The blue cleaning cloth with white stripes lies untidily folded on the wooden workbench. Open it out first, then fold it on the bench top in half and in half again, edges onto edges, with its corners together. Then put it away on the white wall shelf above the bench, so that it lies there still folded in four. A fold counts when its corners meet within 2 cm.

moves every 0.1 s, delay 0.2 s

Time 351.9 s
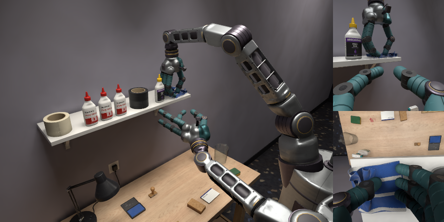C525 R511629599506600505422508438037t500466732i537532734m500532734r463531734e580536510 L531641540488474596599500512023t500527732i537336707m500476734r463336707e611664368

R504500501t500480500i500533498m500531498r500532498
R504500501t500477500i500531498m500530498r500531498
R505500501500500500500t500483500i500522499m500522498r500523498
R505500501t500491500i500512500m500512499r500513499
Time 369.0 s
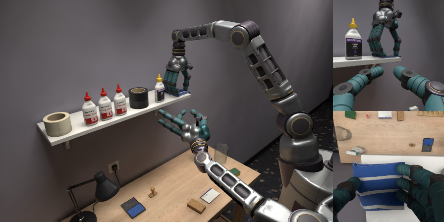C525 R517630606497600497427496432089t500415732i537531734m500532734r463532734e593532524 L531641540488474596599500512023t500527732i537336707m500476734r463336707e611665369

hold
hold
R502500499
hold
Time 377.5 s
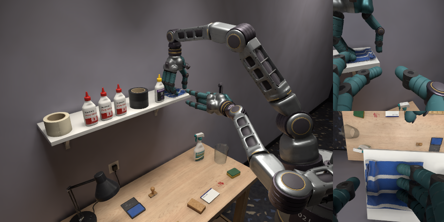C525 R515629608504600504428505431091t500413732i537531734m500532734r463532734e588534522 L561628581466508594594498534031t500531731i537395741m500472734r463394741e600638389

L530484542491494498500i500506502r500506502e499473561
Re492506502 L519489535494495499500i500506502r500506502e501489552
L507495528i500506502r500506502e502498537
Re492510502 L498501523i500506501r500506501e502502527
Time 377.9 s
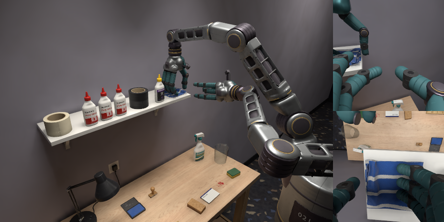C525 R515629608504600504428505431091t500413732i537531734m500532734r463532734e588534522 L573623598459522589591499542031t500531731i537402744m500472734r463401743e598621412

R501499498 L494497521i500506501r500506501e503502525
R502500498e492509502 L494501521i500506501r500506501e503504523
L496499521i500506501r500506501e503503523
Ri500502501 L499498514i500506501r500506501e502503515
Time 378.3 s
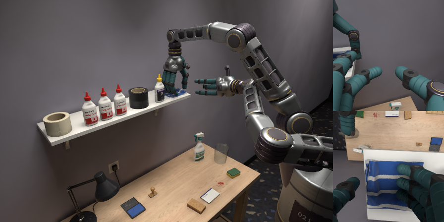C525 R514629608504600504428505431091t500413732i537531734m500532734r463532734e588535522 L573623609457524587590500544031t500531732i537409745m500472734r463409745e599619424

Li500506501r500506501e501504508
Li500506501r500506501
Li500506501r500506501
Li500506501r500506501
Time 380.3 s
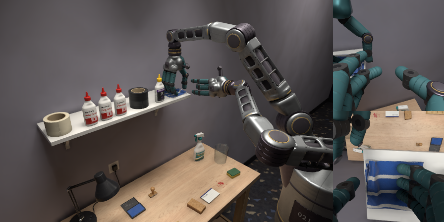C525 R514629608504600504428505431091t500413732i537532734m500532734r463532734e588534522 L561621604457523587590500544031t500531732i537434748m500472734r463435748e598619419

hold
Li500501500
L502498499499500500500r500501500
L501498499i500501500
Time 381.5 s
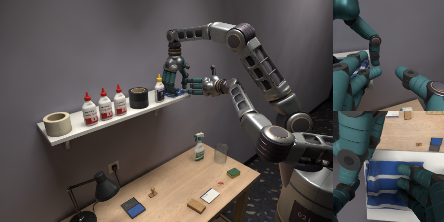C525 R514629608504600504428505431091t500413732i537532735m500532734r463532734e588534522 L552621607458524587590500543031t500531732i537435748m500472734r463436748e598616421

hold
hold
L499500500
L496502500
L496502502
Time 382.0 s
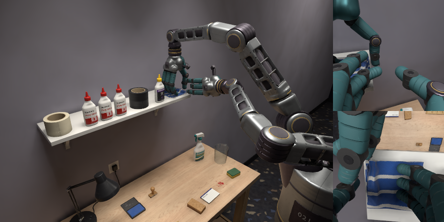C525 R514629608504600504428505431091t500413732i537532735m500532734r463532734e588534522 L553621607457524587590500544031t500531732i537435748m500472734r463436748e598617421

L497500504
L498498506
L498498505
L500499503
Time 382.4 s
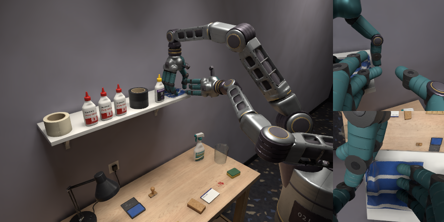C525 R514629608504600504428505431091t500413732i537532735m500532734r463532734e588534522 L550622608458524587590500544031t500531732i537435748m500472734r463436748e598617422

hold
hold
hold
L502498500
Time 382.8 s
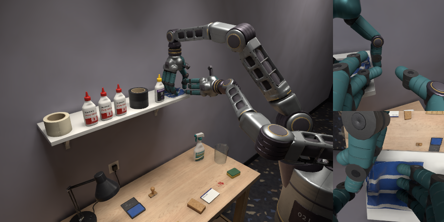C525 R514629608504600504428505431091t500413732i537532735m500532734r463532734e588534522 L549622610458524587590500544031t500531732i537435748m500472734r463436748e599616423

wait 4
L505497497
L508497494
L511497493
L515498494e499507500
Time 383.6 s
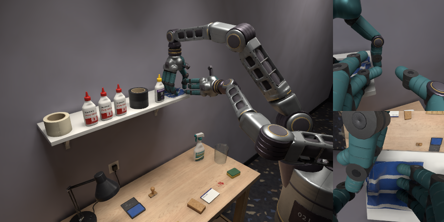C525 R514629608504600504428505431091t500413732i537532735m500532734r463532734e588534522 L549622609457524587590500544031t500531732i537435748m500472734r463436748e599616423

L521498497e499508502
Re492507502 L528497499e500504503
L531496500
L529499501
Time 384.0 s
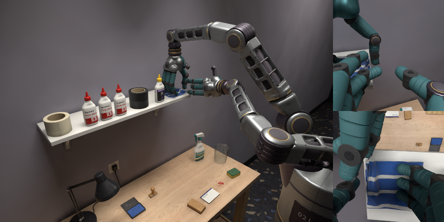C525 R514629608504600504428505431091t500413732i537532735m500532734r463532734e588534522 L554622607457524587590500544031t500531732i537435748m500472734r463436748e598618421

L519496501
hold
hold
hold
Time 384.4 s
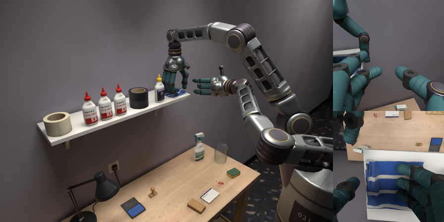C525 R515629608504600504428505431091t500413732i537532735m500532734r463532734e588534522 L565621607457524587590500544031t500531732i537435748m500472734r463437748e598618421

R502495500500497500500
R502491501500494500500
R501492503501489500500
R500495504501485500500
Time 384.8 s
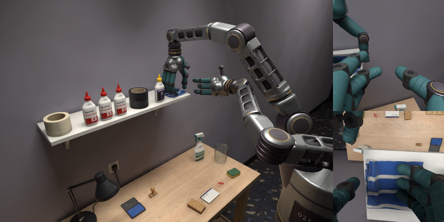C525 R514629608504600503429505430091t500413732i537532735m500532734r463532734e588535522 L565621607457524587590500544031t500531732i537435748m500472734r463437748e598618421

R499498504500485500500
R500501504500488500500
R501504503
R504505502
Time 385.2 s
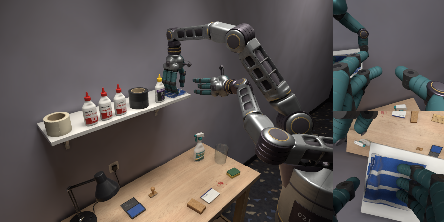C525 R513627610504600504444506417091t500413732i537533735m500532734r463532735e588535523 L565621607457524587590500544031t500531732i537435748m500472734r463436748e598618421

R508502503
R512500507501500501500
R514500509
R514500510
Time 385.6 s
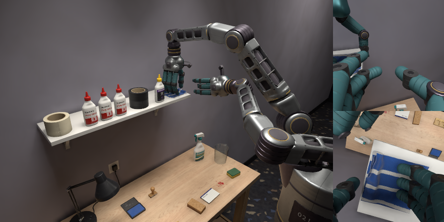C525 R514629611504600504448506415091t500413732i537533735m500532734r463532734e587535524 L565621607457524587590500544031t500531732i537435748m500472734r463437748e598618421

R513500510
R512500509
R509500505
hold
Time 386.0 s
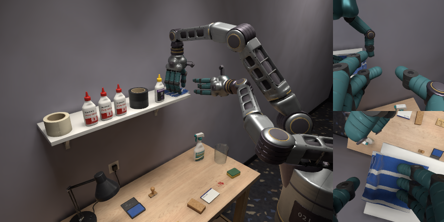C525 R518629615503600504449505414091t500413732i537533735m500532734r463532734e589535525 L565621607457524587590500544031t500531732i537435748m500472734r463437748e598618421

hold
hold
hold
hold
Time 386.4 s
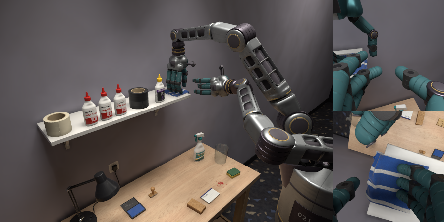C525 R520629616503600504449505414091t500413732i537532735m500532734r463532734e590535526 L565621607457524587590500544031t500531732i537435748m500472734r463437748e598618421

L502497506502493502500
L501496512505486504500e503518533
L503495517507483505500e506510543
R504500501 L502493517507482506500e509499546
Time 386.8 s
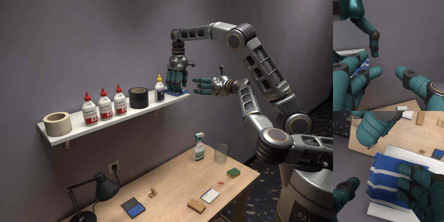C525 R520629616503600505448506414091t500413732i537532735m500532734r463532734e590535526 L564620608452522585587501549031t500531732i537435748m500472734r463437748e598619422

L502494515507482506500e512494550
R503500500 L501493515507483506500e514497551
L497495517506485505500e516494550
L493497519505488504500e517488545
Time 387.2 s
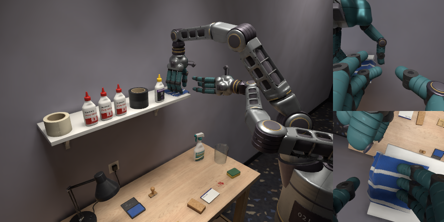C525 R520629616503600505449505414091t500413732i537532735m500532734r463532734e590535525 L563618614432510573573501568031t500531732i537435748m500472734r463437748e601619439

L487497521503493503500
R502500499 L483498522
L480499522
L482499521
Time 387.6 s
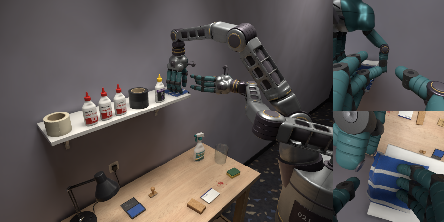C525 R520629616503600505449505414091t500413732i537532735m500532734r463532734e590534525 L557617622422503563563500578031t500531732i537435748m500472734r463437748e607615456

L490499513
R503500500 L499498505
L502498499
hold
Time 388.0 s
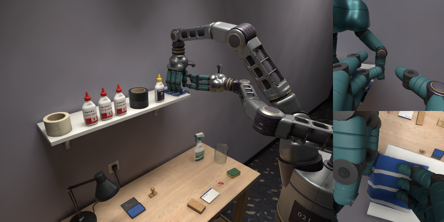C525 R520629616503600505449505414091t500413732i537532735m500532734r463532734e590534525 L551618630422503563563500578031t500531732i537435748m500472734r463437748e611615463

R502500499
hold
L501500499
L499504497
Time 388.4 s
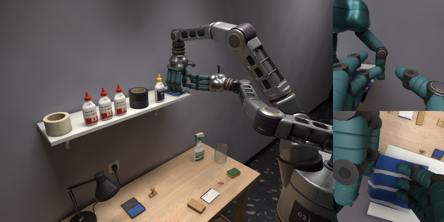C525 R520629616503600505449505414091t500413732i537532735m500532734r463532734e590534525 L551617629422503563563500578031t500531732i537435748m500472734r463437748e610615463

L499507497
L500510498e500512502
L502511500e501512504
L503510501e502510506
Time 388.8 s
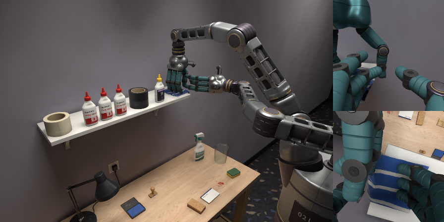C525 R520629616503600505449505414091t500413732i537532735m500532734r463532734e590534525 L550620629422503563563500578031t500531732i537435748m500472734r463437748e610616462

L504507501e503507508
L504507501e503506507
L504505501e502507505
Le502504505
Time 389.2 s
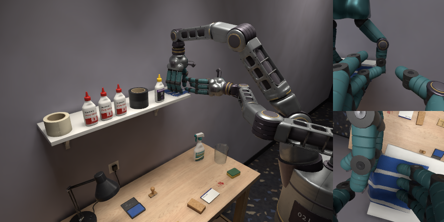C525 R520629616503600505449505414091t500413732i537532735m500532734r463532734e590535525 L550625629422503563563500578031t500531732i537435748m500472734r463437748e610619462

hold
L502501499
hold
hold
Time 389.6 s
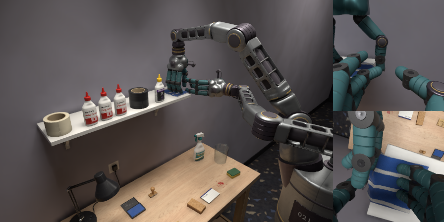C525 R520629616503600505449505414091t500413732i537532734m500532734r463532734e590534525 L550626629422503563563500578031t500531732i537435748m500472734r463437748e610620463

L502498500
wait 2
L502500499e503493505
L501501499e503489504
L501500499e503490505
L501498499e502495503
